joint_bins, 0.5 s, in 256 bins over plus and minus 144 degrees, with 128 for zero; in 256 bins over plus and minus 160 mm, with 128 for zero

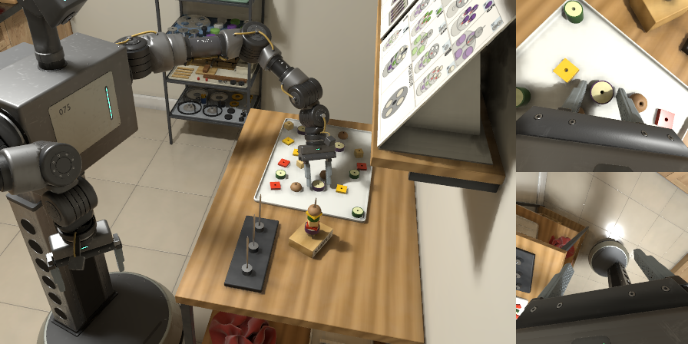R joints 131 47 -119 133 -74 21 -153, 403 -309 224, 0 0 -100, -57 -82 0, 110. L joints 90 57 -118 77 -32 20 -111, 622 430 26, 35 -41 -84, -76 -65 0, 55. Torso joints 779. Base. Camera 1005 -741 1053, -35 69 -63, 88 48 3

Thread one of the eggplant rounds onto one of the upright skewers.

128 128 128 128 128 128 128 255 128 128 128 128 128 128 128 34 128 128 128 128
